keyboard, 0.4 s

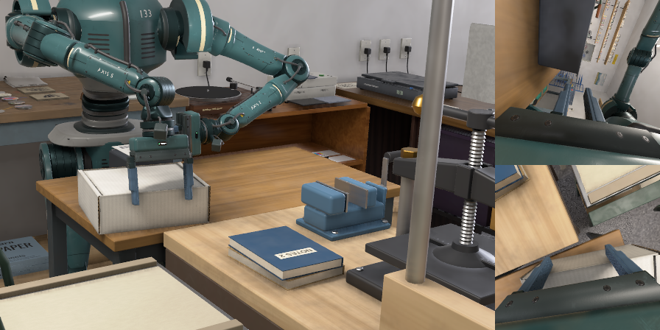R -153 488 1489, 9 98 -20, -92 0 -40, 100. L -217 480 1923, -84 5 -55, -5 -100 -2, 25. Base. Camera 561, 1 27 96, 100 -4 0

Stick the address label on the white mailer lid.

L> a17 f2 s15
